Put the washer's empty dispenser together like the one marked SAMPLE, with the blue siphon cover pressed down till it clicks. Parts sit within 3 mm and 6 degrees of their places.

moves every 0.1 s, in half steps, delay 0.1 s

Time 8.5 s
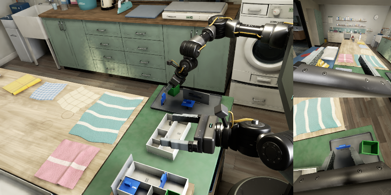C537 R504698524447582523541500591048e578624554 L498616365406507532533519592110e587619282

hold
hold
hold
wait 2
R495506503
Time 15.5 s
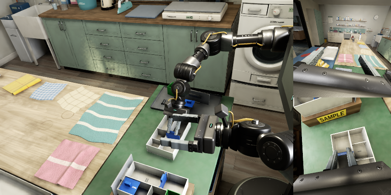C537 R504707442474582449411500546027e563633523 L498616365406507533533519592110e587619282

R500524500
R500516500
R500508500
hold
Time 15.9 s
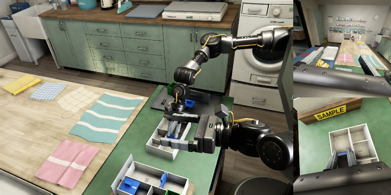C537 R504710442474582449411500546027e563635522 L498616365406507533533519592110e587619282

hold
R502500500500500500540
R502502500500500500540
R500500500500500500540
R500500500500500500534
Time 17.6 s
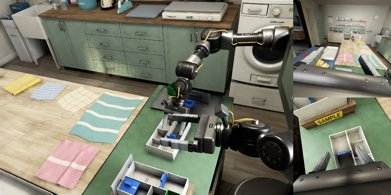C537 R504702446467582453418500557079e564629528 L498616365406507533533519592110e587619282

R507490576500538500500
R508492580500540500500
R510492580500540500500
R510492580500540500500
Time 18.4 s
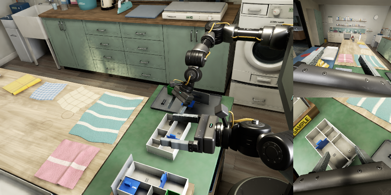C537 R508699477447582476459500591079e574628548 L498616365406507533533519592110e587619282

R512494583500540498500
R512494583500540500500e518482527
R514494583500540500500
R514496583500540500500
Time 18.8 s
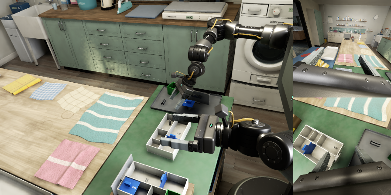C537 R511698494443582491485500599079e578625554 L498616365406507533533519592110e587618282

R513494585502540500500
R513496585502540498500
R512496581500540498500
R513496579500540500500
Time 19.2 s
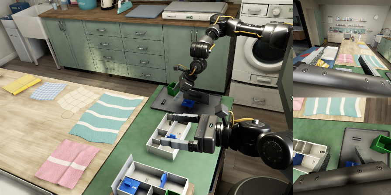C537 R513697511443582507513500599079e581623558 L498616365406507533533519592110e587618282

R515498577500538500500e509484512
R515498577500538500500e508470508
R514500575500538500500e500456498
R514502573502538498500e499458494
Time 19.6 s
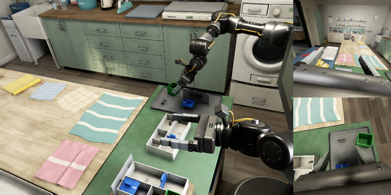C537 R516696524446582520535501594079e583620560 L498616365406507533533519592110e587619282

R513500569502536498500e499464494
R514504563500534500500e499470494
R512506554500530500500
R510508537500524500500
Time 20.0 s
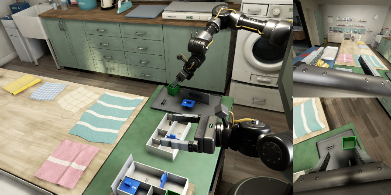C537 R519697539454582534559500580079e583612559 L498616365406507533533519592110e587619282

R506508520500514500500
R502506509500508500500
hold
R500500500
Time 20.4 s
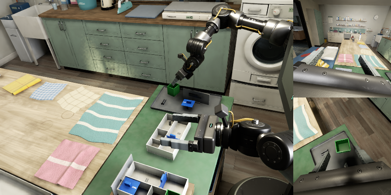C537 R520698543457582538567501574079e583613559 L498616365406507533533519592110e587619282

hold
hold
R495506505
R490514510
R482526516
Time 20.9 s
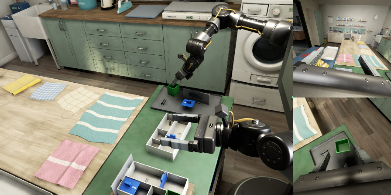C537 R519699544457582538567500574079e583614559 L498616365406507533533519592110e587619282

R477534521
R476542523
R479542522
R487536513500502500500
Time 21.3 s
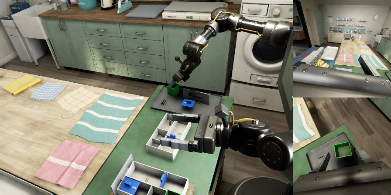C537 R515706548457582538567500574079e582620559 L498616365406507533533519592110e587619282

R495526505
R500514500500500500500
R500504500
hold
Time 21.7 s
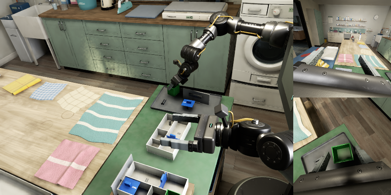C537 R514711549458582539568500574079e581622558 L498616365406507533533519592110e587619282

hold
R500500500500500500460
R500500500500500500460
R500498500500500500460
R500498500500500500460
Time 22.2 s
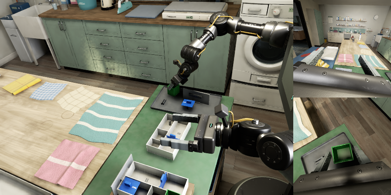C537 R514710549458582539568500574059e581622558 L498616365406507533533519592110e587619282

R500500500500500500490
R500500500500500500490
R502494500500500500490
R502484500
R500472500500496500500
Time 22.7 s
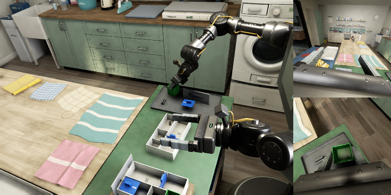C537 R514710549458582539567500574058e582621559 L498616365406507533533519592110e587619282

R498462498500488500500
R496458491500482500500
R494464480500478500500
R487470460500472500500e504474501
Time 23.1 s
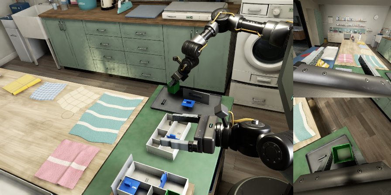C537 R513703548455582535561500579058e584617561 L498616365406507533533519592110e587619282

R481476440500466500500
R473480420500460500500
R472484409500458500500
R472486407500458500500
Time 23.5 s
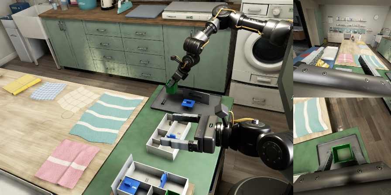C537 R509698535448582523540500591058e583614559 L498616365406507533533519592110e587619282

R472488407500460500500
R473490404500458502500e481496475
R471492403498458502500e476498470
R473494402498458500500e477498468
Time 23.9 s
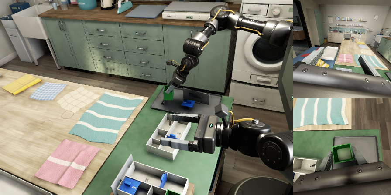C537 R503696517443582508513499599058e578613554 L498616365406507533533519592110e587619282

R473492402500458500500e474500463
R473494402500458500500e474502461
R473494402500460500500e474506459
R473494402498458500500e473502455
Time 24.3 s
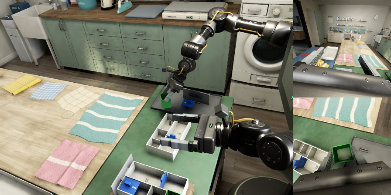C537 R498695499443582494488499599058e574613548 L498616365406507532533519592110e587619282

R473494404500458502500
R475492404500458502500
R475494402500460500500
R475494404500460500500
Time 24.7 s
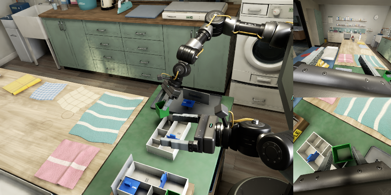C537 R492694477448582476457500590058e567614535 L498616365406507532533519592110e587619282

R477494404500460500500
R478494409500460500500
R480494409498462502500
R479496413498462502500
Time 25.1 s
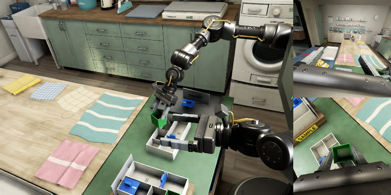C537 R487693459458582462434500575058e562616521 L498616365406507532533519592110e587618282

R480498415500462500500
R481500422500464500500
R485502433500470500500
R490506453500476502500
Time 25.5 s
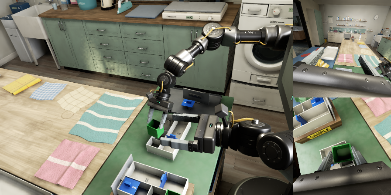C537 R483693442469582452417501556058e559619504 L498616365406507532533519592110e587618282

R495510476500484502500
R499514494500490500500
R500516500
R500512500500498500500
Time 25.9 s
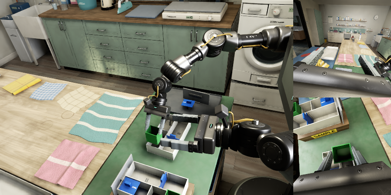C537 R482695437474582449411500546058e559622498 L498616365406507533533519592110e587619282

hold
R500502500
hold
hold
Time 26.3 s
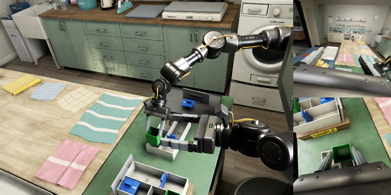C537 R482696437474582449411500546058e559622498 L498616365406507533533519592110e587619282

R502500500
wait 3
R500502502
R502508502
R502514500
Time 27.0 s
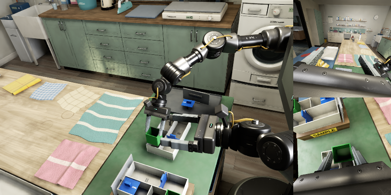C537 R482697437474582449411500546058e559623498 L498616365406507533533519592110e587619282

R502518500
R500524500
R500530500
R500534500
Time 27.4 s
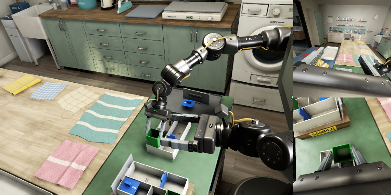C537 R483701437474582449411500546058e558626497 L498616365406507533533519592110e587619282

R500534500
R500532500
R502528502
R502524502
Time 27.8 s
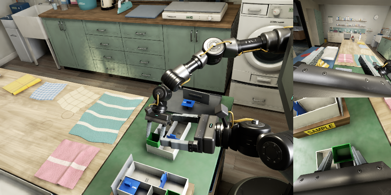C537 R483708437474582449411500546058e559631496 L498616365406507533533519592110e587619282

R500516502
R500510500
R502504500502500500500
hold
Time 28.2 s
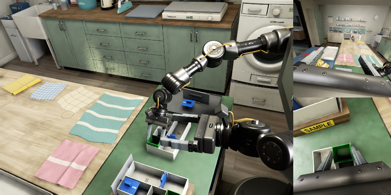C537 R482711437474582449411500546058e559633495 L498616365406507533533519592110e587619282

hold
hold
R500502500500500500519
hold
hold
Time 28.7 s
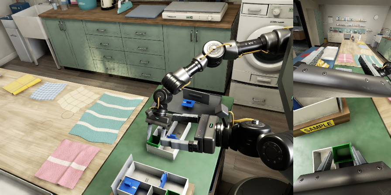C537 R483711437473582449411500546062e559633495 L498616365406507533533519592110e587619282

hold
hold
hold
R502492500
R500482500
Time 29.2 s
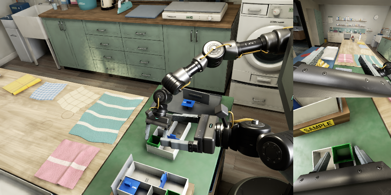C537 R483711437473582449411500546077e559632495 L498616365406507533533519592110e587619282

R500472502500502500500
R500470502500506498500
R503472505500510498500
R506476508500514500500
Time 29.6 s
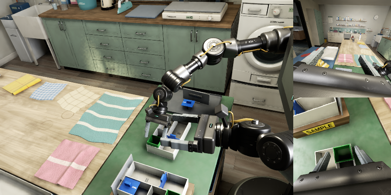C537 R482706437473582450412500548077e559628497 L498616365406507533533519592110e587619282

R516482520500520500500
R526484537500528498500
R540488550500534498500
R548488558500538498500
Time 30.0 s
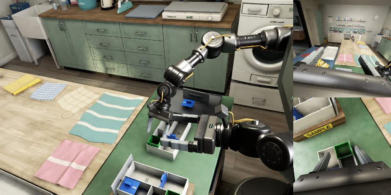C537 R486702442466583455421500561077e559623510 L498616365406507533533519592110e587619282

R552488561500540500500e517472580
R553490563500542498500e520476574
R555494564500542498500e519480562
R555494564498542498500
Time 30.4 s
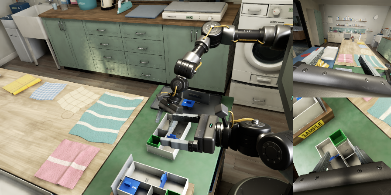C537 R496700454455583467441500581077e563619525 L498616365406507533533519592110e587619282

R555496566500542498500
R555494566500542498500
R557496564500540498500
R557496564500540498500
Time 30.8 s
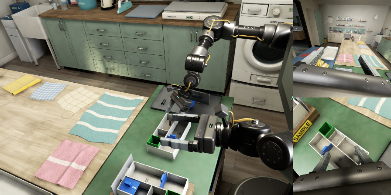C537 R507699467448583481467501594077e567616534 L498616365406507533533519592110e587619282

R557496566501542496500
R557498566501542496500
R555498564501542496500e505472503
R556500562503540497500
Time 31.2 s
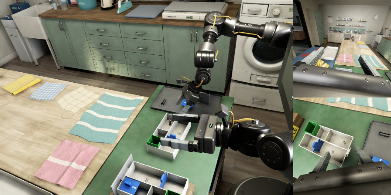C537 R519698480445583496494502600077e569612538 L498616365406507533533519592110e587619282

R556500562503540497500
R554502562503540497500e499466485
R552502559500540498500e499454477
R550502559502540498500e497446467
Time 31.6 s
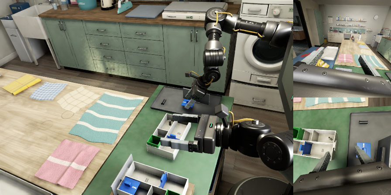C537 R530698493447584511522501598077e569606536 L498616365406507533533519592110e587619282

R549504554503538497500e497456469
R544506549503536497500e496472474
R536508539501530496500e496486481
R523512526500522498500e494500482
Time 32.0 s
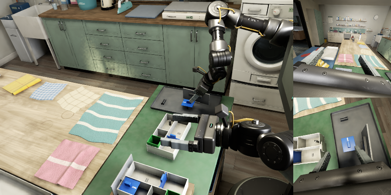C537 R539698503452584524545501589077e569600531 L498616365406507533533519592110e587619282

R511510515500512498500e496504491
R505506505500506498500e497506495
R502502500
hold
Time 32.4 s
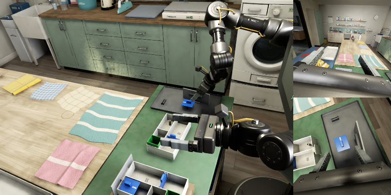C537 R541700505455585527552500585077e568600531 L498616365406507533533519592110e587619282

hold
hold
R491506504500496500460
R481514510500490500460
R471524518500484500460
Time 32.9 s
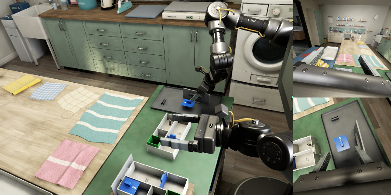C537 R540701505455585527551500586077e569602533 L498616365406507533533519592110e587619282

R465532521500480500500
R467538519500486502500
R474538515500492502500
R486538507500498502460
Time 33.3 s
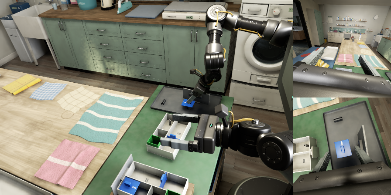C537 R534707509452585522542500591066e571609541 L498616366406507533533519592110e587619282

R493532503500498500473
R498520500500500500500
hold
hold
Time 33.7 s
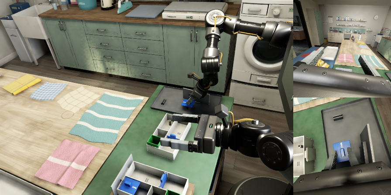C537 R532713509452585522541500591032e570614541 L498616365406507533533519592110e587619282

hold
hold
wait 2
R502500502500500500468
hold
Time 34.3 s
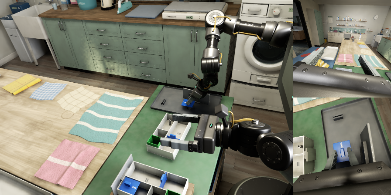C537 R532713510452585522541500591032e571614541 L498616365406507533533519592110e587619282

hold
hold
hold
hold
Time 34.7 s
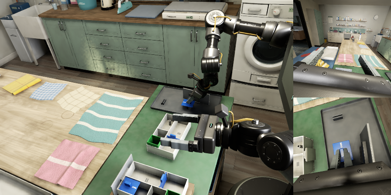C537 R532713510452585522541500591011e571614541 L498616365406507533533519592110e587619282

R500494500
R500482500
R500468500
R500460498
R500462498500496500500e508464502
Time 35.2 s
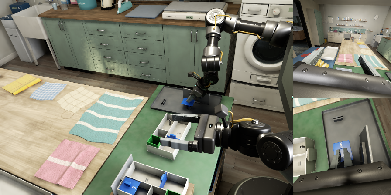C537 R532709510452585522541500591011e571609542 L498616365406507533533519592110e587619282

R500470498500490500500
R497476497500484500500
R492480492500476500500
R485482484500470500500
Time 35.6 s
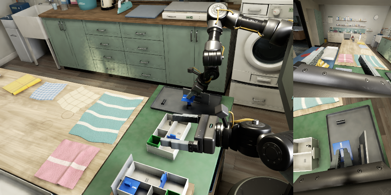C537 R532703509450585518534500594011e574605545 L498616365406507533533519592110e587619282

R479486477500464500500
R472488471500462500500
R468488468500460500500
R467490466498460502500
